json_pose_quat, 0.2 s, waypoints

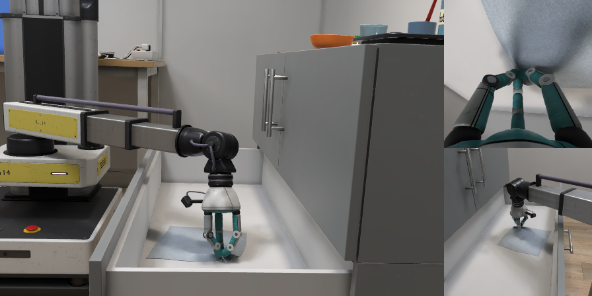R 522 594 332, 28 3 -96, -56 82 -13, 0, tips 0 -6 147, 7 5 146, -7 4 146. Camera 1516 518 765, -98 7 -19, 6 100 4
{"arm": {"position": [0.522, 0.594, 0.332], "rotation": [0.139, -0.301, 0.943, -0.027], "gripper": 0.000, "thumb": [0.000, -0.006, 0.147], "index": [0.007, 0.005, 0.146], "middle": [-0.007, 0.004, 0.146]}}

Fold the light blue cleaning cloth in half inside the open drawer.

{"arm": {"position": [0.511, 0.597, 0.346], "rotation": [0.213, -0.297, 0.930, -0.044], "gripper": 0.032, "thumb": [0.000, 0.021, 0.130], "index": [-0.022, -0.013, 0.121], "middle": [0.023, -0.012, 0.122]}}
